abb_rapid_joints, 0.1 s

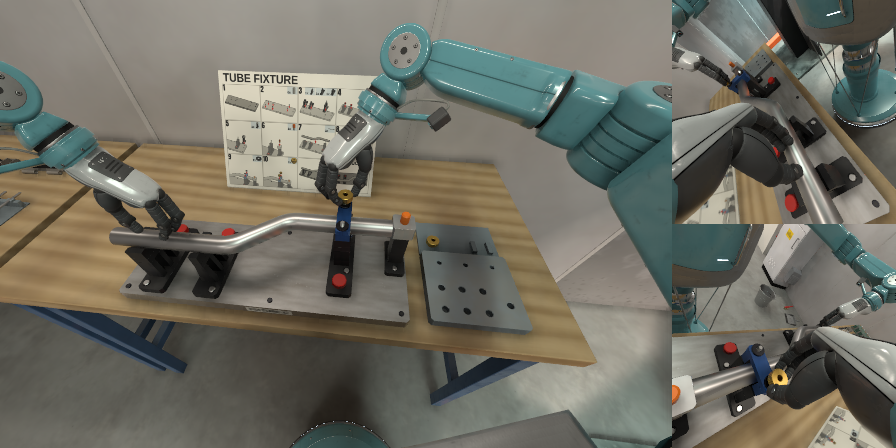R joints 100 32 -85 82 122 -77 -60, 496 -91 1029, 0 -1 -100, -31 95 -1, 20, tips 16 29 124, 22 65 125, 4 63 125. L joints 103 53 -90 90 117 -81 -65, 487 250 1009, 3 17 -99, 18 97 17, 30, tips 15 -24 125, 24 -69 126, 6 -69 125. Torso joints 285. Base. Camera 153 -14 1338, 66 -11 -74, -17 -99 0
T_ROB_R: MoveAbsJ [100.5,31.8,-85.5,81.5,122.1,-76.9,-60.0], vmax, fine, tool0;
T_ROB_R: g_MoveTo 20.0;
T_ROB_R: Set_thumb [15.9,29.3,124.2];
T_ROB_R: Set_index [21.9,65.1,124.9];
T_ROB_R: Set_middle [4.3,63.4,124.8];
T_ROB_L: MoveAbsJ [102.9,52.5,-90.1,89.8,117.2,-81.4,-64.6], vmax, fine, tool0;
T_ROB_L: g_MoveTo 29.8;
T_ROB_L: Set_thumb [15.4,-24.2,124.7];
T_ROB_L: Set_index [24.0,-68.8,125.7];
T_ROB_L: Set_middle [6.5,-69.3,125.1];
Set_torso [285.0];
Set_base [0.0,0.0,0.0];

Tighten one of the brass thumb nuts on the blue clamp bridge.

T_ROB_R: MoveAbsJ [104.6,39.6,-90.9,95.9,112.7,-59.8,-30.1], vmax, fine, tool0;
T_ROB_R: g_MoveTo 4.6;
T_ROB_R: Set_thumb [16.9,44.6,120.0];
T_ROB_R: Set_index [21.1,56.4,122.2];
T_ROB_R: Set_middle [4.5,58.5,123.4];
T_ROB_L: MoveAbsJ [102.7,52.3,-90.3,89.7,116.8,-81.2,-64.5], vmax, fine, tool0;
T_ROB_L: g_MoveTo 33.1;
T_ROB_L: Set_thumb [15.4,-24.4,124.7];
T_ROB_L: Set_index [24.0,-75.8,126.8];
T_ROB_L: Set_middle [6.5,-69.7,125.4];
Set_torso [283.8];
Set_base [0.1,0.1,0.0];
